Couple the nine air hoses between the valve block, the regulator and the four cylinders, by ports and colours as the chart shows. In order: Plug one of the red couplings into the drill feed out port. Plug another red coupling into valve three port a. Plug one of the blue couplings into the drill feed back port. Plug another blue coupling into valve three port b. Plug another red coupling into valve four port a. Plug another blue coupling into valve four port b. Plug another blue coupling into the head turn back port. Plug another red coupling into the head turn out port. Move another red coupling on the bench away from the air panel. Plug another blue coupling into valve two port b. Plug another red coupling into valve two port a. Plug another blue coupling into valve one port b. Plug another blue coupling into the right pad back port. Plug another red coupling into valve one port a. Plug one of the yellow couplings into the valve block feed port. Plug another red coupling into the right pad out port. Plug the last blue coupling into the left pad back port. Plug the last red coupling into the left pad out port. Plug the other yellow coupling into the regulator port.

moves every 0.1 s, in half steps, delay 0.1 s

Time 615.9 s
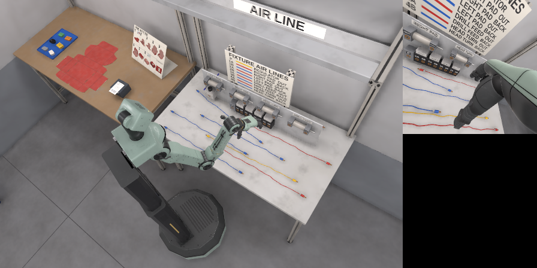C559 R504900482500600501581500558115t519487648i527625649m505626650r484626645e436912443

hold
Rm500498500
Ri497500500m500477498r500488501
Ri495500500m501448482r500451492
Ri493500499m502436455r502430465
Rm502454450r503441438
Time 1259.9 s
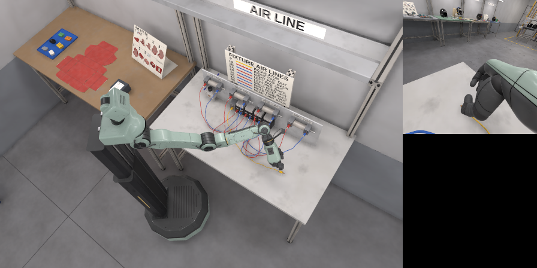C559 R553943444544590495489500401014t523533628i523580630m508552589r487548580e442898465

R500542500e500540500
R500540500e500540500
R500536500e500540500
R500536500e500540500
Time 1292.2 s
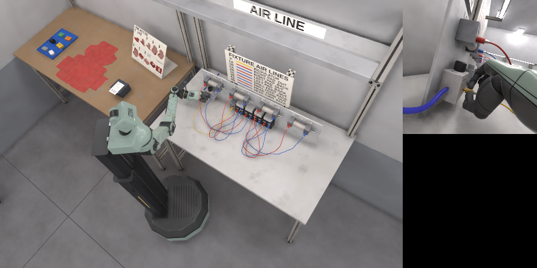C559 R438967599571570504563439452000t523542629i525567631m508554575r487552567e365941523

R501498504t502513494
Rt502510496i502489494
R502498502t502511495i502488493
R503498504
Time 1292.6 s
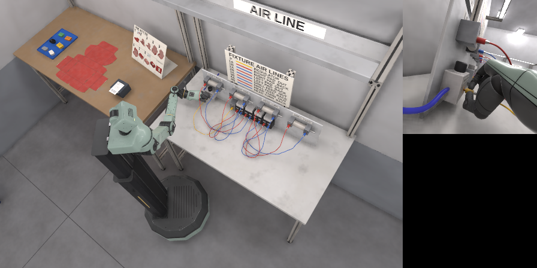C559 R438967600571570504563439452000t523542629i524567631m508554575r487552567e365940523

hold
R503498504t503512494i503487492
Rt503513494i503486492
R503498506
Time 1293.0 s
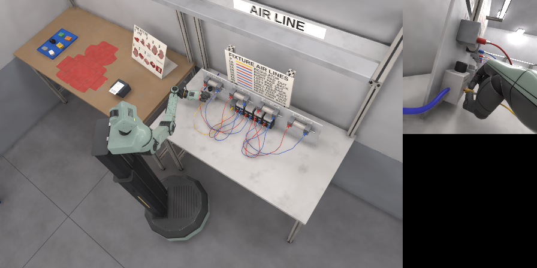C559 R438967600571570504563439452000t523542629i527567631m508554575r487552567e365940524

Ri501485491
R503500506
hold
hold
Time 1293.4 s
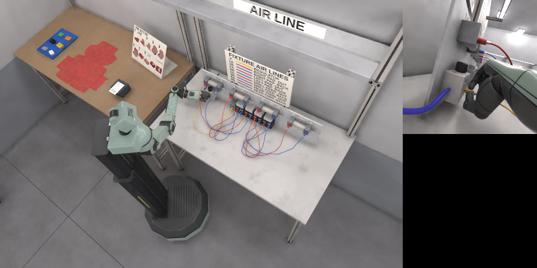C559 R438967600571570504563439452000t522542629i524567632m508554575r487552567e365940524

Rt504514493m500500501
Rt505521488i505479485r500500501
R503500504t505524486i505477483
Rt506525486i506476483
R505500505
Rr500500499
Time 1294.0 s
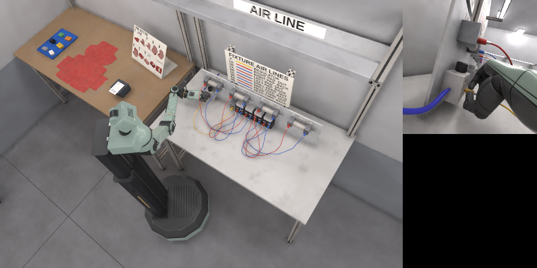C559 R438967600571570504563439452000t522542629i524567632m508554576r487552568e366939524

R505498505
R505498507
R508498509
R508498511
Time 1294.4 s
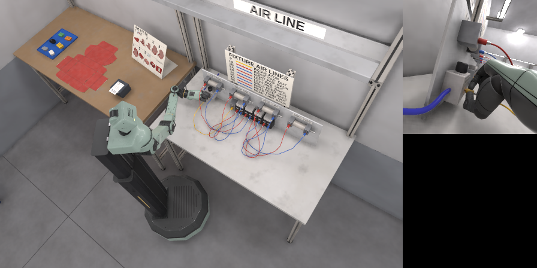C559 R438967601571570504563439452000t522542629i524568632m508554576r487552567e366939525

R508498511
R508498511
R506498511
R508498511
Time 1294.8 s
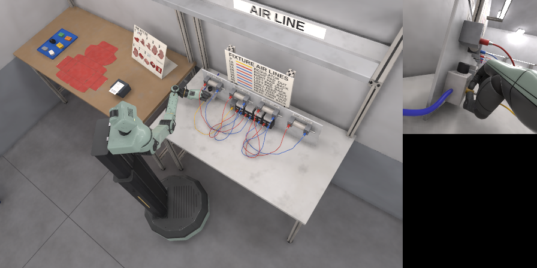C559 R439967601571570504563439452000t522542629i524568632m508554576r487552567e366938526

R508500513
R511500514
R511500516t504524485
R511500518
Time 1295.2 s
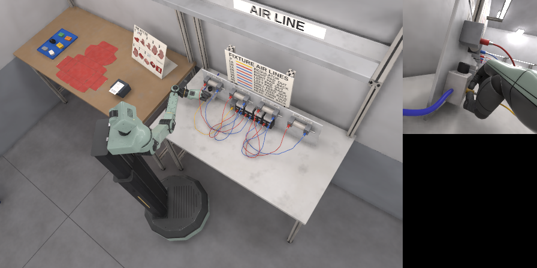C559 R439967602571570504563438452000t521542629i524568632m508554576r487552567e366937527

R514500520
R514500520
R514500522
hold
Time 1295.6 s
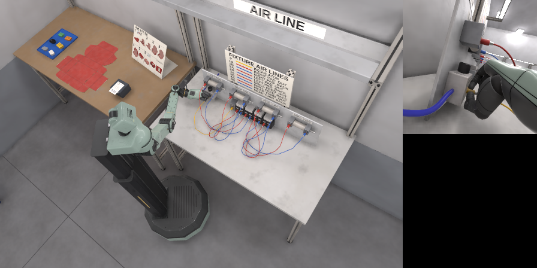C559 R439967602572570503562438452000t520543628i524568632m508554576r487552567e366936527

hold
hold
R508498513
R503498504
R495500495
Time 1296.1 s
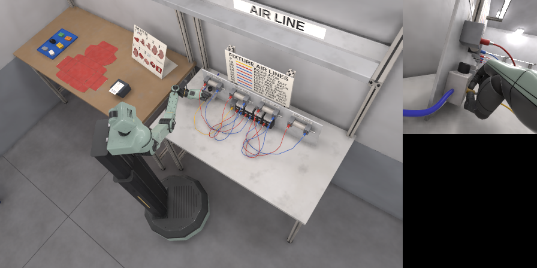C559 R439967602571570504563439452000t520543629i524568632m508554576r487552567e366938526

R492500487
R492498487
R492498491
hold
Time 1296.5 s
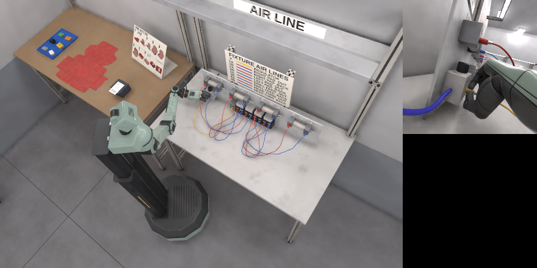C559 R438967601571570504563439452000t522542629i524567632m508554576r487552567e366940524

hold
hold
R497498496t502519489i504481488
R498498498t500507497i501493497
Rt500499500i500501500
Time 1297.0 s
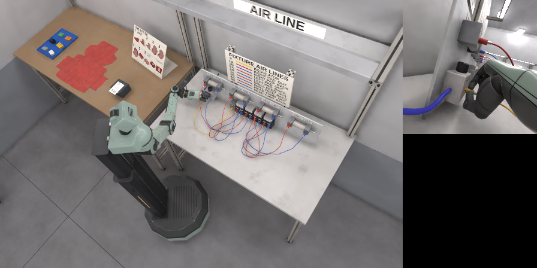C559 R438967601571570504563439452000t522542629i524567632m508554576r487552567e366939524

R498500498
Rt501499500
R499504496t500499500i500501500
R501504494t500497500i500503500
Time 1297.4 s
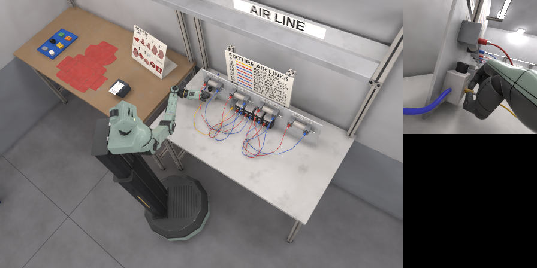C559 R438967601571570504563439452002t522541629i524569632m508554576r487552567e365940524

R501504492t500493499i499508498m500499504r500498504
R501504494t500492499i499509498m500500507r500497507
R501502496t500496500i499504499m500500507r500497508
Rt500501500m500500507r500499507
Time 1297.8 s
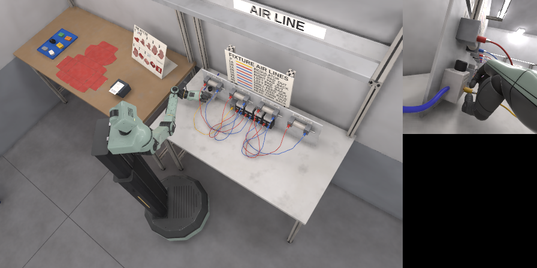C559 R438968599571570504563439452013t522534628i523577631m508553581r487549572e365941523

Rt500504500i500498500m500499506r500500505
R500500500m500500503r500500504
Rm500500502
Rm500500502
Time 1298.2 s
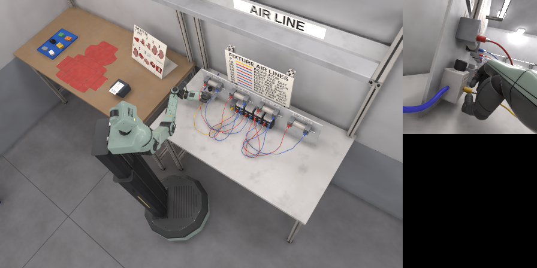C559 R438968599571570504563439452009t522537629i523576631m508553587r487548579e365941523

hold
Ri500498500
R500500500t500503500i501495500
Ri501495500
Rt500503500i501495500
Rt500498500i500495500
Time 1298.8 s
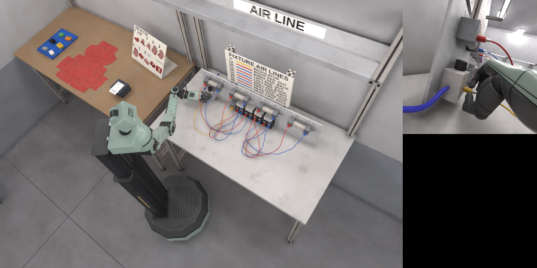C559 R438968599571570504563439452004t522539629i524571631m508553589r487548580e365941523

Rt500497500i500495500
Rt500503499i500496498
Rt501512495i502490494m500500497r500500497
Rt502519492i503485491m500500496r500500496
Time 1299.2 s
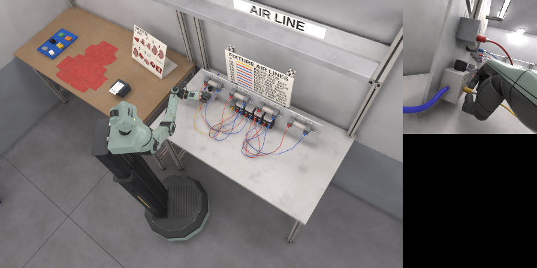C559 R438968599571570504563439452003t522539629i524568631m508553589r487548580e365941523

Rt502519491i503484490
Ri503483490m500500496r500500497
R500500502m500500496r500500497
Rt502517491m500500496r500500497
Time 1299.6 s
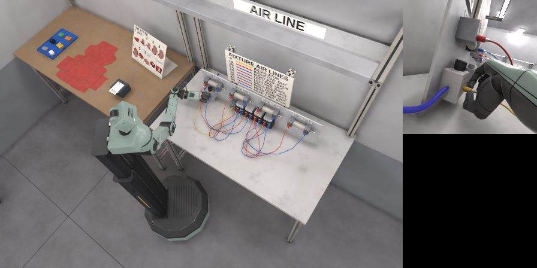C559 R438968599571570504563439452000t522542628i525568630m508553584r487548575e365941523

Rm500500496r500501497
Rm500500496r500501497
hold
Rm500501497r500501497
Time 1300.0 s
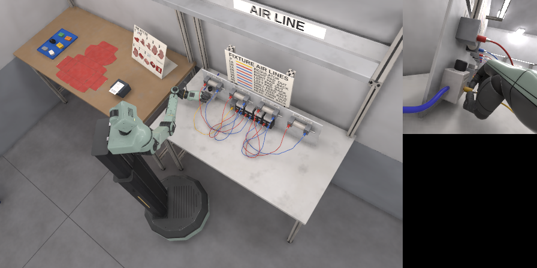C559 R438968599571570504563439452000t522542628i524568630m508553579r487549571e365941523

hold
hold
Rt504521488i505479486r500502499
R500500502t504523487i505478485m500500499
hold
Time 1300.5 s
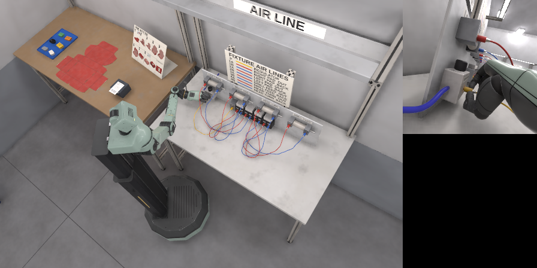C559 R438968599571570504563439452000t522542628i525568630m508554576r487551568e365941523

R500500502
R501500504
R503500504
R503500506
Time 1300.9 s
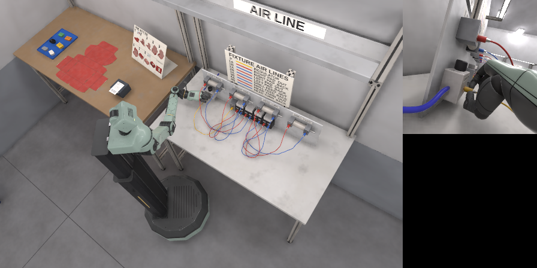C559 R438968599571570504563439452000t522542628i525568630m508554576r487552568e366940523

R503500508
R506500509
R506502511
R506502511
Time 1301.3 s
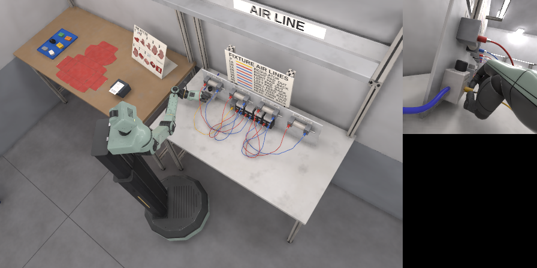C559 R438968600571570504563439452000t521543627i525568630m508554576r487552568e366939524

R506502511
R506502511
R508502513
R509502515
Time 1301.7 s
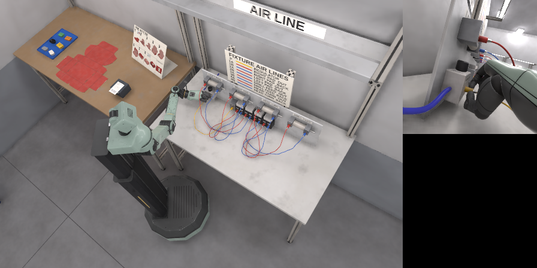C559 R439968600572570504563439452000t521543627i525568630m508554576r487552568e366939525

R509502517
R511502518
R511502518
R512502520
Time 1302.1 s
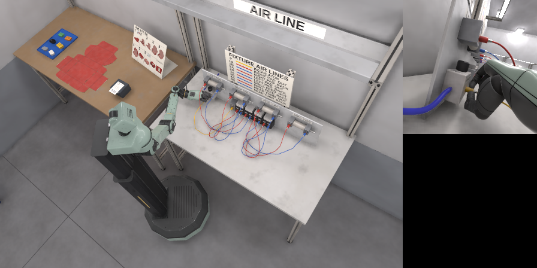C559 R439968601572570504562439452000t520543627i525568630m508554576r487552568e366938526

R512502522
R514502524
R514504524
R516504524
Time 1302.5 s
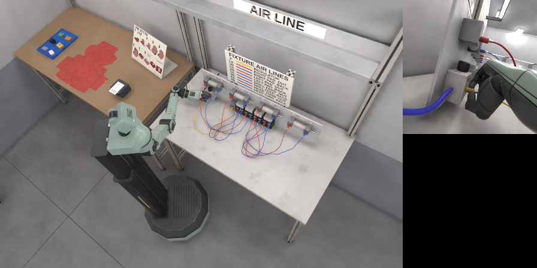C559 R439968601572569504562438451000t518544626i524569630m508554576r487552568e366937527

hold
hold
hold
R508502513
R503502506
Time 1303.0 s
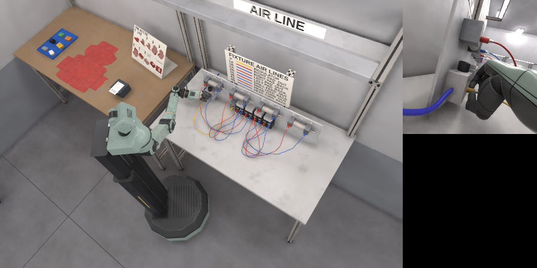C559 R439968601572569505562439452000t518544626i524569630m508554576r487552568e366938526

R498502498
R495502495
R497502494
R497502494
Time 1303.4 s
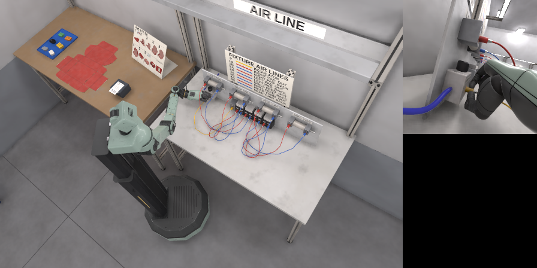C559 R439968601571570505563439452000t520543627i525568630m508554576r487552568e366940524

hold
hold
R498502498t502511495i502488494
R498502500t499500500i500499500
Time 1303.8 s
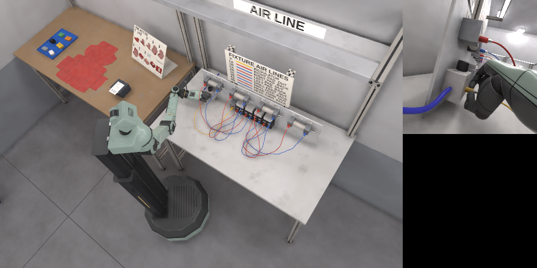C559 R439968601571570504563439452000t520543627i525568630m508554576r487552568e366939524

R500502500t500499500i501500500
R500502500i500500499
Rt501500499i500500499
Rt501499499i500500499
Rt501495500i500504499m500500501r500500501
Rt502491502i499509499m500499506r500498505
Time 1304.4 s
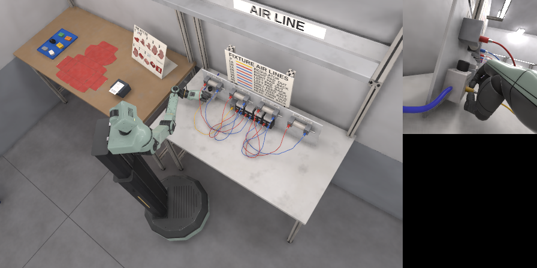C559 R439968601571570504563439452003t520540627i525571631m508554576r487552568e366939525

Rt501494502i498509500m500498509r500497508
Rt501498501i499504501m500498509r500497508
R500498500t501501500i500500501m500500507r500499506
R494492499i500498500m500501505
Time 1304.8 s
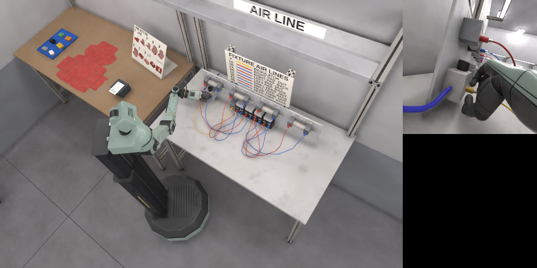C559 R439969601571570504563439452013t521534629i523580631m508552585r487549576e366939525

R486484498r500500502
R472482501
R460480505
R449480509r500500501
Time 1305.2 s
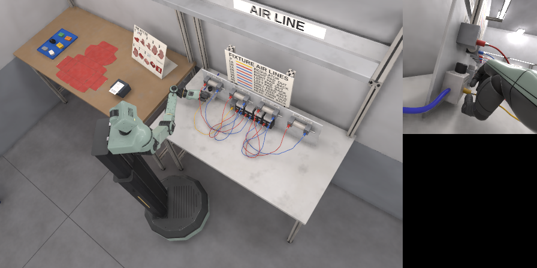C559 R434965601571570504563439452012t522535628i523578630m508553589r487549579e363940524

R443480510
R442478506501496504500
R443476502503490506500
R445474497503488508500
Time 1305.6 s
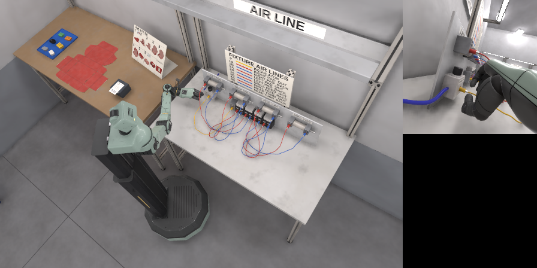C559 R422961603570571506565440454012t522535628i523578630m508553589r487549580e357941523

R444472495503488508500
R446468491503488508500
R453470488503488506500
R472482493
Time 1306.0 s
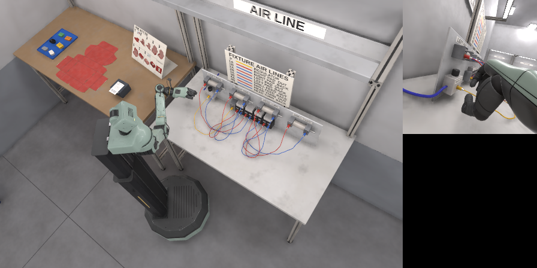C559 R409954602564575515573446459012t522535628i523578630m508553589r487549580e353946517

hold
R500500500
hold
R498496498500500502500t500498500i500502500
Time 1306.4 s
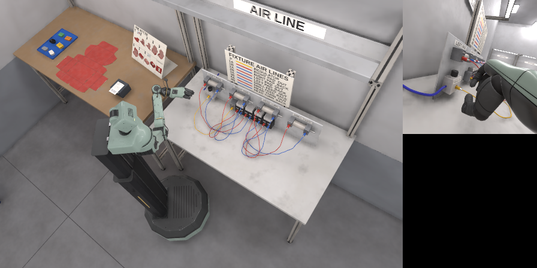C559 R407953601564575517574446460012t522535628i523578630m508553589r487549580e352947517

R478482492503494504500t500494500i499505500
R459468485503490506500t500491501i499508500
R452462480503488508500t500490501i499510501
R455462477503488508500t497490507i498511506
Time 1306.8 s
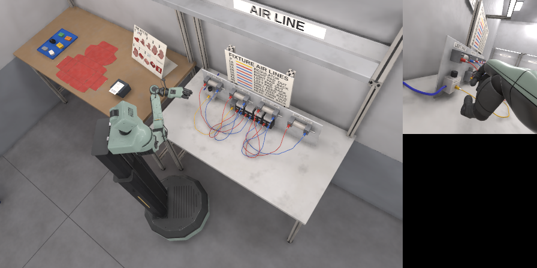C559 R400948599560577521578449463022t522528629i522585631m508553589r487549580e349949513

R459462475503488508500t496489512i498509511
R461462474503490508500t498489515i498510515
R465462476503492506500t500491512i499506512
R472468476503492504500t503492507i500509507
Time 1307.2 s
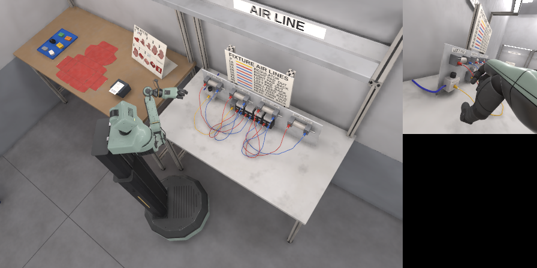C559 R391939594553580529584455469044t519513644i520599645m508553589r487549580e346951509

R481476481503494504500t502489504i500511503
R487482486500496502500t502489501i500512501
Rt501488500i500511500
R498498498500500500500t498488499i500510499
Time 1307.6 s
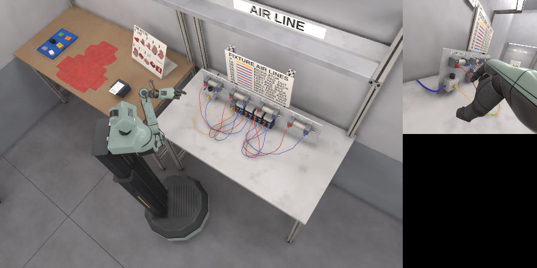C559 R386934591550580532586457472063t522501649i519613650m508553589r487549580e345952508

R500500500t497488499i500510499
Rt498492499i500507499
hold
hold
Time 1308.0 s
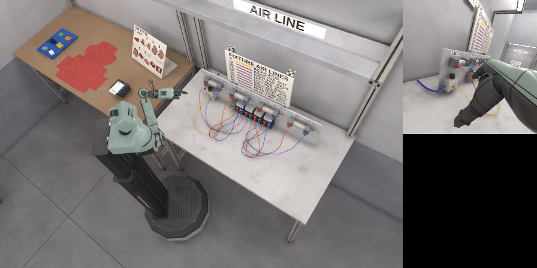C559 R386934591550580532586457472083t519487647i519624649m508553589r487549580e345952508

hold
hold
hold
hold
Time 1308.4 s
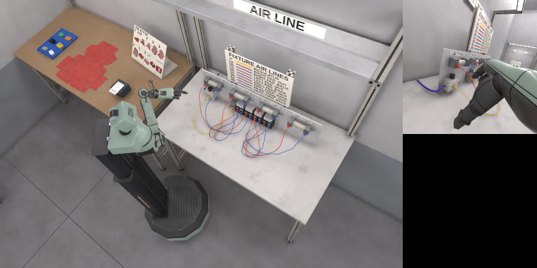C559 R386934591550580532586457472083t519487647i519625648m508553589r487549580e345952508

hold
hold
hold
hold
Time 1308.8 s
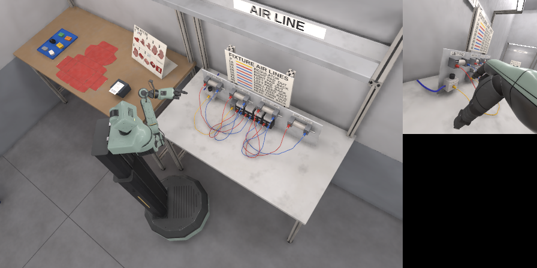C559 R386934591550580532586457472083t519487647i519625648m508553589r487549580e345952508

done
